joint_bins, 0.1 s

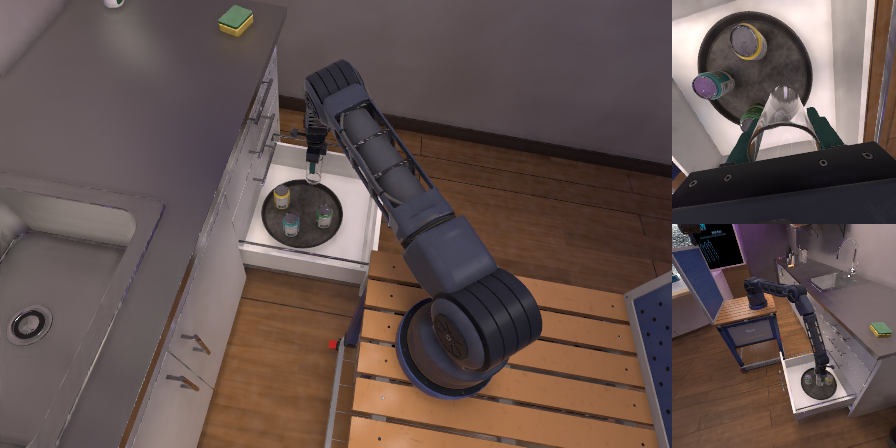R joints 53 84 -16 66 29 33 -80, 528 -821 256, 0 0 -100, 0 -100 0, 63. Camera 402 158 1469, 0 -51 -86, -98 -15 9

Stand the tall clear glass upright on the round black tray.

128 129 128 127 128 128 128 131
